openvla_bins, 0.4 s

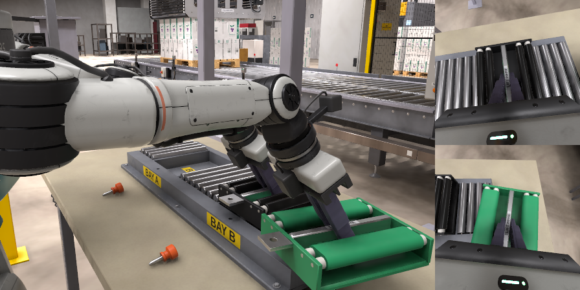R 196 140 622, 49 77 41, 35 26 -90, 14. L 129 108 886, 45 74 50, 53 23 -82, 14. Base. Camera 413, 0 -96 -27

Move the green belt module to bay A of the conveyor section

128 128 128 128 128 128 0 129 135 130 128 128 128 0 128 128 128
